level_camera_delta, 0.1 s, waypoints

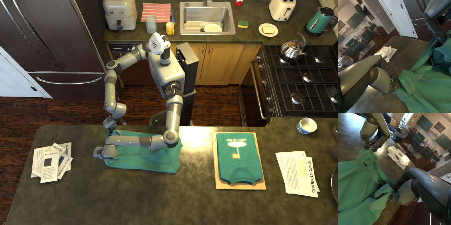R -413 1319 547, 0 100 0, -93 0 -36, 0, tips 15 35 124, 24 49 124, 6 49 126, -14 43 57. L -448 1320 369, -1 100 0, 97 1 -25, 1, tips 16 -32 124, 24 -49 124, 6 -50 126, -13 -48 121. Base. Camera 1459, -1 89 46, 100 1 0

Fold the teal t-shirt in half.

R503497500500500499500t509544477i498480490m500479486r500499501 L503496500499499500499t506458479i498524487m500514492r500501500 B500500500
